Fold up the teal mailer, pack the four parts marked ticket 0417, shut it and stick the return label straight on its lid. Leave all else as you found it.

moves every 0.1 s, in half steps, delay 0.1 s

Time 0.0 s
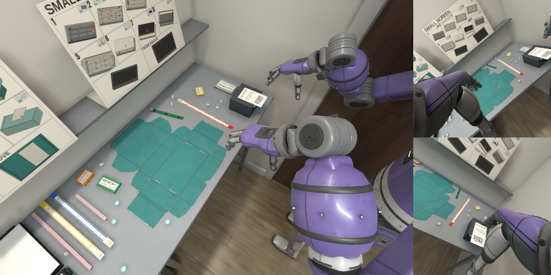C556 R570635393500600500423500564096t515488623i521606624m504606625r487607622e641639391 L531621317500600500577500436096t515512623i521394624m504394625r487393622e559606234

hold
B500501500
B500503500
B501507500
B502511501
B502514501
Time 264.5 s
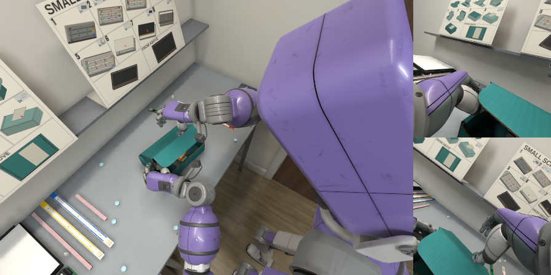C556 R469643352472595513414469540048t515515624i521578625m504578626r487579621e560640372 L455670330463557573593523528000t520459624i522440627m504449625r488448621e499669230

hold
hold
R508522491490518488500t500503500i500499500m501498500r500499500e483500490
R518544482483534476500t501507499i500496499m501497499
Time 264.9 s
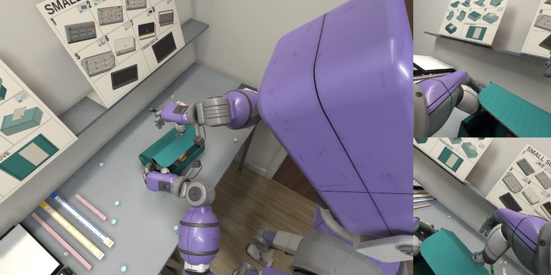C556 R470644352473595512414470541048t515515624i521578625m504578626r487579621e559640372 L455670330463557573593523528000t520459624i522440627m504449626r488448621e499669230

R521554477480542468500t500502500i500499500m500499500
R519552480481540470500t500499500 Lt499495498i499504499
R513532486488526481500 L498502499t500498500i500501500m500501500
L499498498t500501500i500499500m500499500r500499500
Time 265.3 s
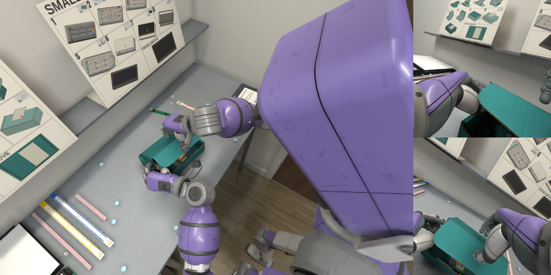C556 R475654347495600503426495567044t515518624i521577625m504577626r488578622e551642365 L455670330463557573593523528000t520459624i522440627m504449626r488448621e499669230

L499498498t500501500i500499500m500498500r500498500
Lt500502500i500498500m500498500r500497500
Rt500499500 Lt500502500i500497500m500497500r500497500
L501498496t499506500i500495500m500493500r500493500
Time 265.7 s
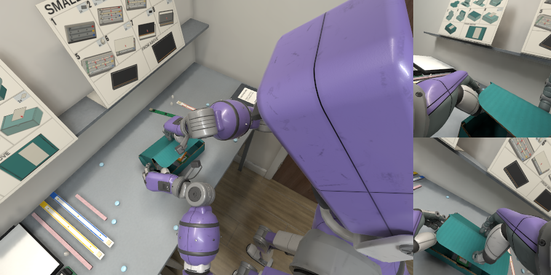C556 R475655347497600503427496568045t515517624i521577625m504577626r488578622e551642365 L455670330464558573593523528003t520461625i522439627m504447626r488446621e498669230

L511492480t497511500i500492499m500489500r500489500
L523486462t496516500i499489499m500484500r500484500e501502466
L531474448t496518500i499486499m500482500r500482500e501498454
L529466442i499491500e501496454
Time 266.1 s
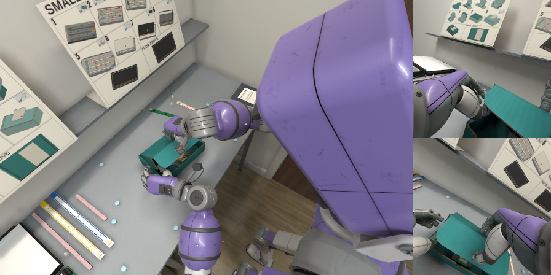C556 R475655347497600503427496568046t515516624i521577625m504577626r488578622e551642365 L458667325464558573593523528027t517474625i522429626m504433626r488432621e499669223

L518474462i500496500m500492500
hold
hold
hold
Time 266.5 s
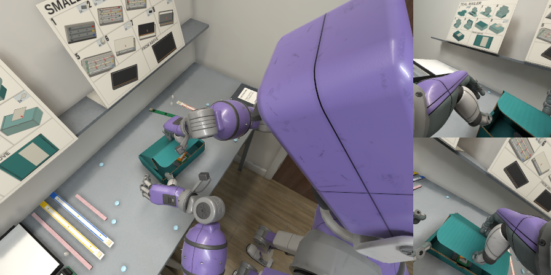C556 R475655347497600503427496568046t515516624i521577625m504577626r488578622e551642365 L461663318464558573593523528046t515484625i521422626m504423626r488422621e499669219

Rt500501500m501500499 L491502496489520505500
L482502495478540510500
L475502493474548512500e439438432
L477504494474548512500e441430438
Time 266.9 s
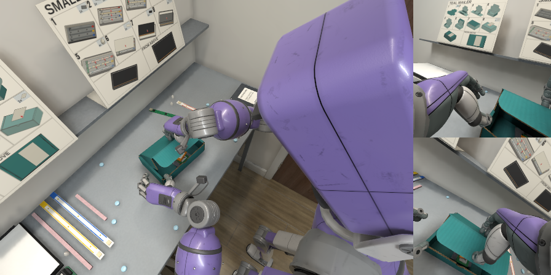C556 R475655347497600503427496568046t515516624i521577625m505577625r488578622e551642365 L459664317474563573595530508046t515484625i521422626m504423626r488422621e491661211

L477504494474548512500e444426443
L479504493474548512500e449424454
L479504493474550512500e452422464
Rm499500501 L478504496474550512500e455420473
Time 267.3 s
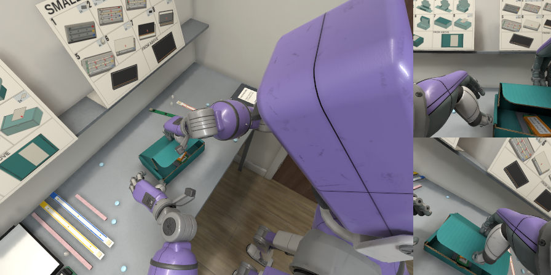C556 R475655347497600503427496568046t515517624i521578625m505577625r488578622e551642365 L455665316492576565588536469046t515484625i521422626m504423626r488422621e480646201

Ri500499500 L478504496474548512500e456420484
L478504496474548512500
L481506499474550512500
Rm500499500 L487506506476548511500
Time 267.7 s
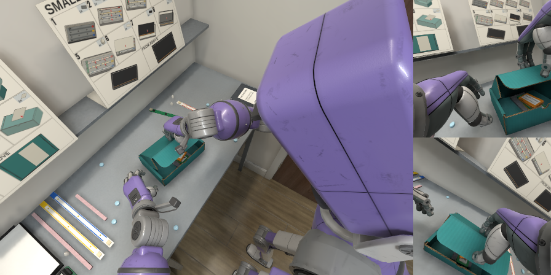C556 R475655347497600503427496568046t515517624i521577625m504578626r488578622e551642365 L451667315506586550567534434046t515484625i521422626m504423626r488422621e471630200

L493506512474548512500
L501506518474548512500
L506504521478542510500
Rm501499499 L508506521481536507500
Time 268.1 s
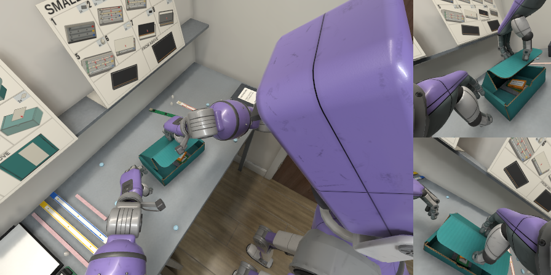C556 R475655347497600503427496568046t515517624i521577625m504578626r488578622e551642365 L451669317512595530537524410046t515484625i521422626m504423626r488422621e465619209

L509508516489522505500
Rm500498499 L508510514
L508514512
L507516510
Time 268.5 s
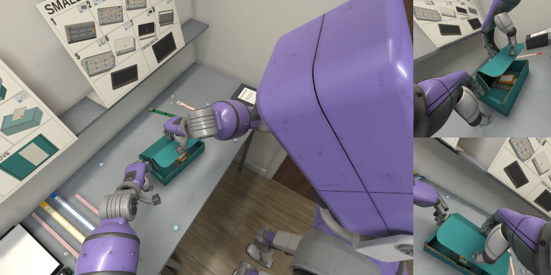C556 R475655347497600503427496568046t515517624i521577625m504577625r488578622e551642365 L453671320512597522524519405046t515484625i521422626m504423626r488422621e463619214

Ri501499500m500499500 L507518509
L506520507
L503524503i500500499
Ri499500500m500500501 L501526502
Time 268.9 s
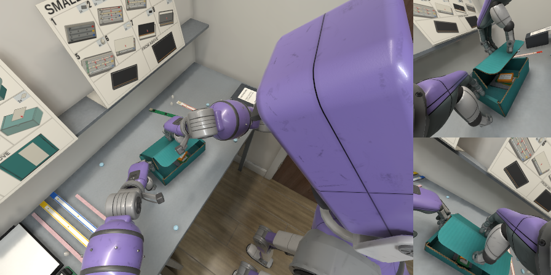C556 R475655347497600503427496568045t515517624i522577625m504576625r488578622e551642365 L454675322512597523525519405046t515484625i521423626m504423626r488422621e464621215

Rm500501501 L500526500
hold
Li499498501
L501522498
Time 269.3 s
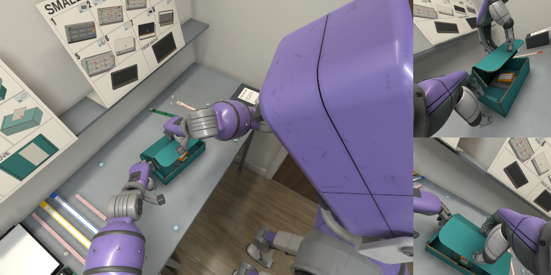C556 R475654346497600503427496568046t515517624i521577625m504578626r488578622e551642365 L454675322512596525524522405046t515484625i521424624m504423626r488422621e464621215

R499504502501502502500 Li499497502
R502508506512502513500
R506512507524502524500m500499500r500497500
R505512505527502528500t500506499i500497499m500498499r500494500 Li500496501
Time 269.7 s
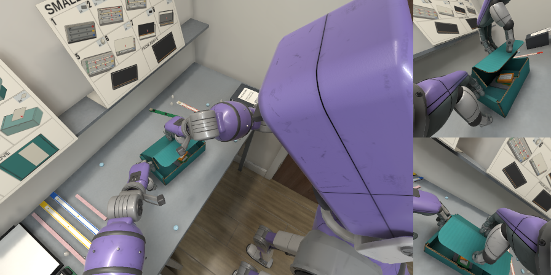C556 R475655347490599509428487568046t516517624i521577625m504578626r488578622e554644366 L454675322512596525524522406046t515484625i521424625m504423626r488422621e464621215

R501512502524502526500t500509499i500495499m500497499r500499500
R499514502521500523500t500508499
R496514501521500523500m500498500r500497500e524510505 Li500496501
R497520503524500526500t500505500i500497500m500498500r500495500e528512504 Li499495501
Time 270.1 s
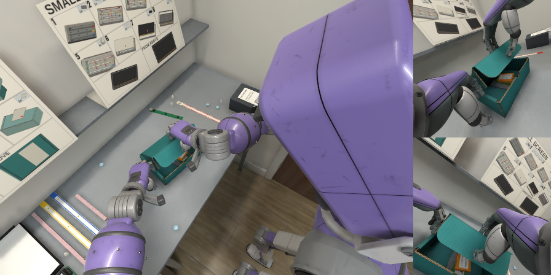C556 R476657348473593525433463564038t515521624i521574625m504575625r487576622e560647366 L454675322512596525524522406046t515484625i521424625m504423626r488422621e464621215

R497526503527500530500m500498500r500494500e532518501
R500530500527500530500t500505500i500497500m500498500r500499500
R502530499524500524500t501505499i500497500m500498500r500499500
R500522500515500515500i500497500m500498500r500499500 Li500495501
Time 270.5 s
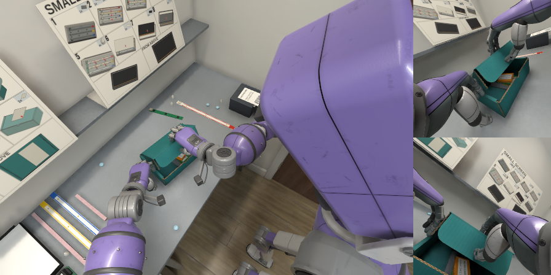C556 R475661348455579542443439555034t515523624i521572625m504573625r487572622e565651366 L454675322512596525524522406046t515484625i521423625m504423626r488422621e464621215

hold
R495506505501500502500
hold
Rt500503500
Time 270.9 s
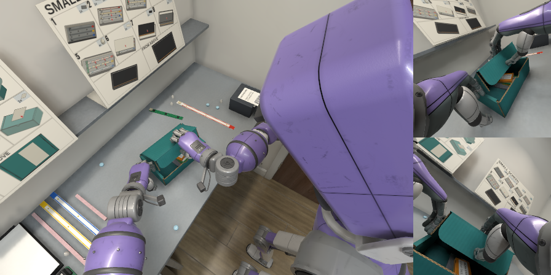C556 R475662348452575546446434552033t515524624i521571625m504572625r487571622e566652365 L454675322512596525524522406046t515484625i521423626m504423626r488422621e464621215

Rt500501500i500499500
R497506503m500500501
R499508502t500501500i500499500m500501500
R501514502501500502500t500499500i501500500m500499500r500501500
R502520499506500507500t500498501
R502524499512500511500i500501500m500497500r500499500 Li499495501
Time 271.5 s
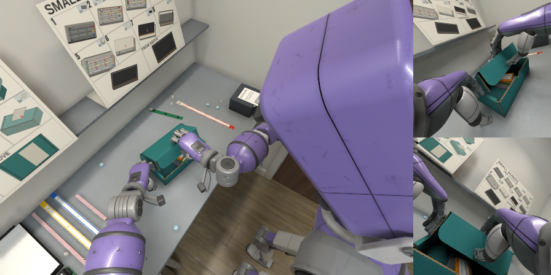C556 R476663347451574546447433551035t515523624i521572625m504573625r487572622e567653365 L454675322512596525524522406047t515484625i521422626m504423626r488422621e464621215

R501528498512500511500t501507499i500496499m500499499 Li499495500
R503530497509500510500m500499500
R503530497t501508499 Li500496500
R503528497t501505499i500497500m500499500
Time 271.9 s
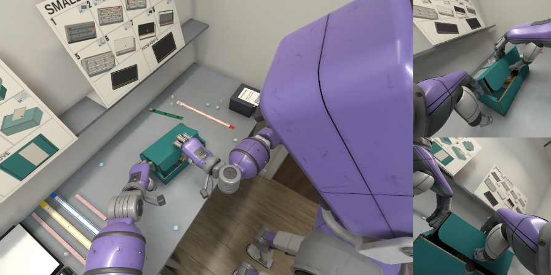C556 R477668346446566551452425546033t515524624i521572625m504572625r487571622e570656363 L454675322512596525524522406048t515484625i521420625m504423626r488422621e464621215

R501518498495500495500t500501500i500499500e501498502 Li500499501
R501510498488498489500t500498500i499500500m500500499r500500499 Li500500501
R501506498485500485500t500497500i500501500m500501500r500501500 Li500501501
R505508495485500484500t500499500i500499500m500499500
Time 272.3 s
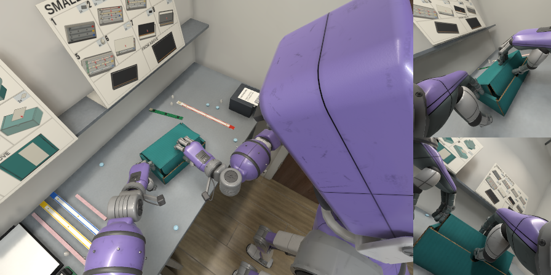C556 R478671345449571548448430549036t515522624i521573625m504573625r487571621e570656363 L454675322512596525524522406048t515484625i521420625m504423626r488422621e464621215

R513514488487500483500i501500500m501500500 Li500501501
R520524482487500485500t500496500i500502499m500503499r500504500 Li500502500
R515526485491500490500t500492500i500507499m500507499r500509500 Li499502500
R507526494494500493500i499508500m499506499r500508500
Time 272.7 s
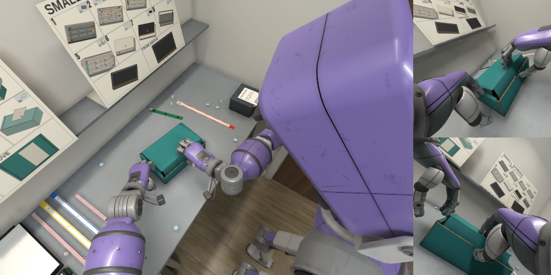C556 R482674342457580541442441556042t515520624i521576625m504578625r487574622e570657362 L454675322512596525524522406047t515484625i521420626m504423626r488422621e464621215

R502524499i500507500m500504500 Li499503500
R500522500497500497500
R499516502t500499500i500501500 Li500504501
Ri500497501m500499501 L499518496
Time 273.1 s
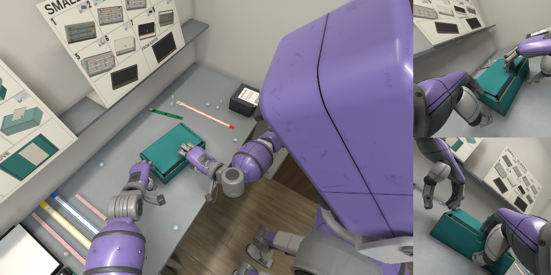C556 R483679341459582539440443557055t515514624i521584625m504584625r487581622e571658361 L454675322512596525524522406047t515484625i521421625m504423626r488422621e464621215

L493498490i500505501
Ri500497500m500498501 L484474482i500505500
R498502501 L477450479e496466485
Ri500498499m500498500 L479442479i500499499
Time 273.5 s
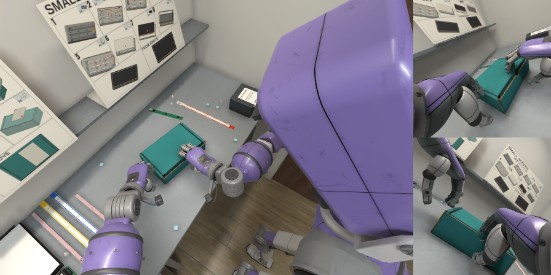C556 R482679341459583539440444557053t515514624i521581625m504582625r487581622e571658361 L452672320512597523525520405045t515484625i521425626m504423626r488422621e464618213

R500502500i500499500m500498500 L490464486
Rm500497500 L496488495
Li500499500
Li500499500
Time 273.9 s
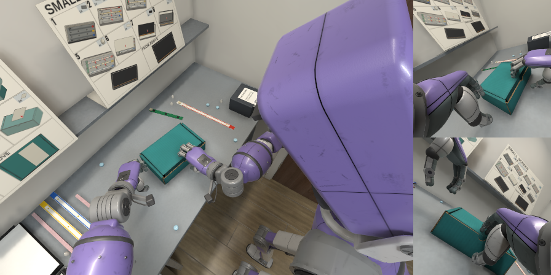C556 R482679341459583539440444557053t515514624i521580625m504582626r487581622e571658361 L449665318512597522525519405046t515484625i521424625m504423626r488422621e463615211

hold
Rm500497499
Rm500496499
hold
L500502500
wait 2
Rm500496499
R504488499t500505500i500495500m500499500r500495500e496494507
R510464497m500500501e493488512
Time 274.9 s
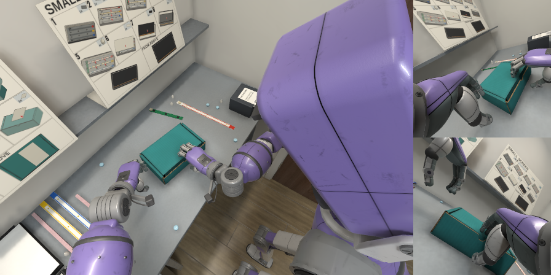C556 R482679341459583539440444557052t515514624i521580625m504581625r487581622e571658362 L449665317512597522525519405046t515484625i521423625m504423626r488422621e463615211

R513444496i500495500m500502500r500495500e491486511
R517438495i500499500m500498500e490488509
R515452496t501512498i500494499m500494499e491492507 L500502500
R506476498t500501500i500499500m500495500e494496502
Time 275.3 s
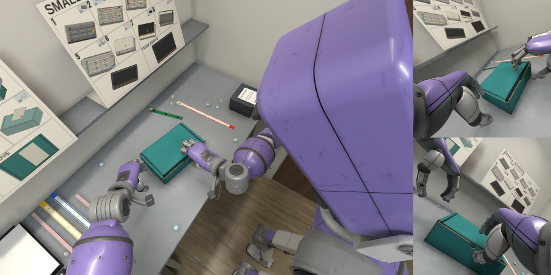C556 R486668340459583538440444557044t515518624i521575625m504580625r487576622e569655364 L449665318512597522525519405046t515484625i521423625m504423626r488422621e463616211

Rm500496500e498498501
hold
hold
Rm500499500 B497497496
